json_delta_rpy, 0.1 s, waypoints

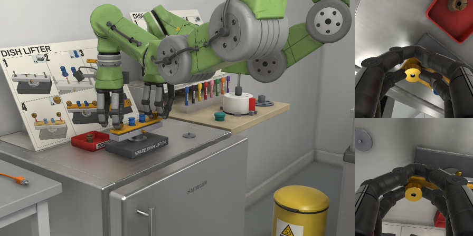R 490 -115 88, 0 0 -100, -7 100 0, 0, tips 18 -2 144, 18 4 145, -18 13 146, -18 -16 146. L 538 37 91, 0 0 -100, 49 -87 0, 0, tips 18 4 145, 18 -3 145, -18 -16 145, -18 13 145. Base. Camera -213 927 422, 51 -82 -27, -85 -53 1

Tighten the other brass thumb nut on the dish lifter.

{"right": {"position": {"x": -0.1, "y": 1.6, "z": 1.3}, "rotation": {"roll": 0.0, "pitch": 0.1, "yaw": -4.4}, "thumb": {"thumb_x": 0.0, "thumb_y": 26.5, "thumb_z": -19.8}, "index": {"index_x": 0.0, "index_y": -38.6, "index_z": -31.4}, "middle": {"middle_x": 0.0, "middle_y": -43.0, "middle_z": -29.6}, "ring": {"ring_x": 0.0, "ring_y": 42.2, "ring_z": -28.6}}, "left": {"position": {"x": 0.1, "y": 0.0, "z": 0.4}, "rotation": {"roll": 0.0, "pitch": 0.1, "yaw": -0.1}, "thumb": {"thumb_x": 0.0, "thumb_y": -26.9, "thumb_z": -18.9}, "index": {"index_x": 0.0, "index_y": 38.0, "index_z": -31.1}, "middle": {"middle_x": 0.0, "middle_y": 40.1, "middle_z": -26.0}, "ring": {"ring_x": 0.0, "ring_y": -40.9, "ring_z": -28.3}}, "base": {"forward": 0.3, "left": -0.7, "turn_left": 0.0}}
